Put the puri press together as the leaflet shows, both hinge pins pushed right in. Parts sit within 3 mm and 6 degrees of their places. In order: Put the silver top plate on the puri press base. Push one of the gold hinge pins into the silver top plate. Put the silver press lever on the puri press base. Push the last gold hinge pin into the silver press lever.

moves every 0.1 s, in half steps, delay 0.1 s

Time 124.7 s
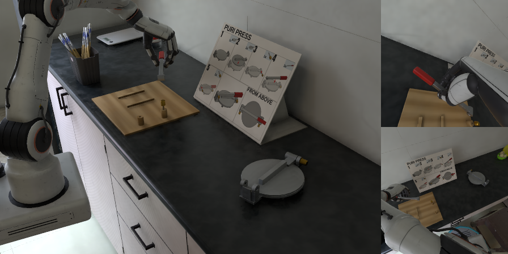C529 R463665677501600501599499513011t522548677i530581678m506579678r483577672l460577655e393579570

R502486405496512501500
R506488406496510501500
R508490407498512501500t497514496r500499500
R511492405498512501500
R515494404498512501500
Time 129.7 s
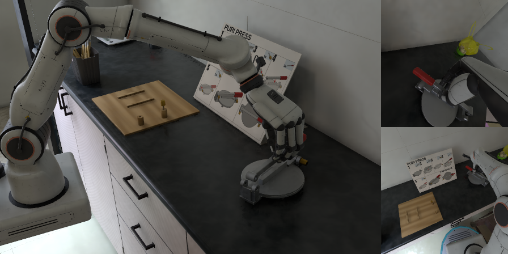C529 R554676528501600499580499440011t521548677i529581678m506579678r482577672l460577655e424582537

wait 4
R498498501
hold
R498498501
hold
hold
R496496499500502500500
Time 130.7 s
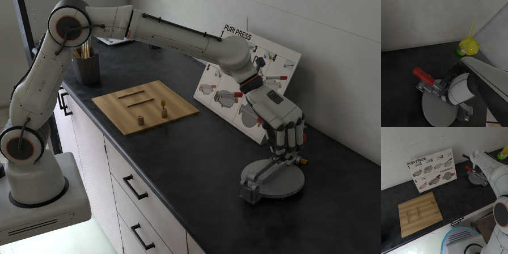C529 R554676528501600499580499440011t521548677i529581678m506579678r482577672l460577655e424582537

R497496497502502501500
R495498496502502501500
R495498494502502501500
R495498496502502501500
R497498497
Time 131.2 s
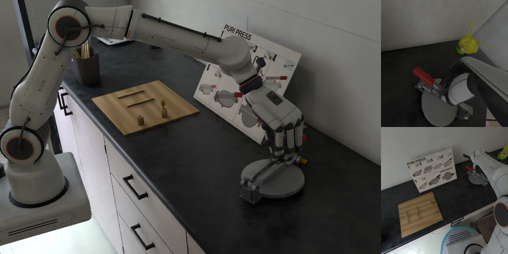C529 R553676527500600501579500439011t521548677i529581678m506579678r482577672l460577655e424582536

R498502499
R498502499
R498502499
R498502499
R498504501
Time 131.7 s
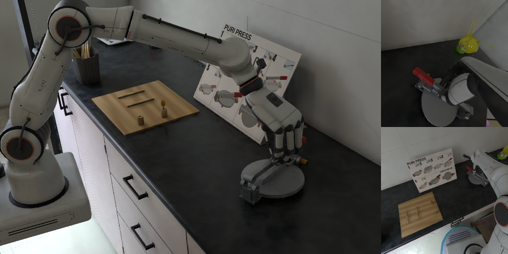C529 R553677527500600501579500439011t521548677i529581678m506579677r482577672l460577655e424582536

R496504501
R496504499
R498502499
R498502499
R498502499
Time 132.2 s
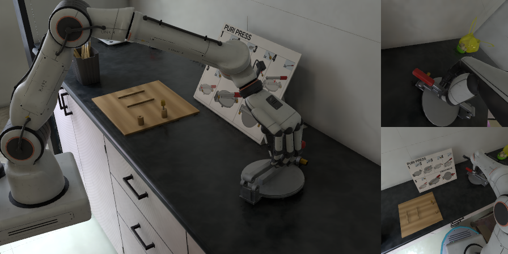C529 R552679527500600501579500439011t521548677i529581678m506579677r482577672l460577655e425582536

hold
hold
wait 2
R498494499502500499500
R498490499503500497500
R496488499504500495500
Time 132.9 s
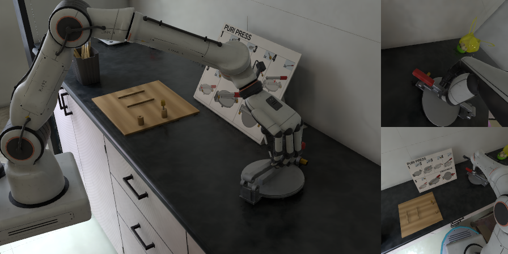C529 R553679527501600502579500439011t521548677i529581678m506579677r482577672l460577655e424582536

R496488499504498495500
R497490497506498495500
R499488498506500495500
R499488498504500495500
R498492499504498495500
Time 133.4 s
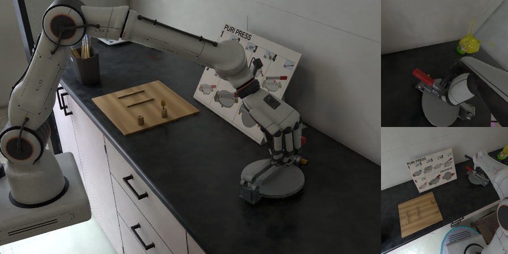C529 R553676527505600505580499439011t521548677i529581678m506579677r482577672l460577655e421580535

R498494499
hold
hold
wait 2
R498496499500502500500
R498498499
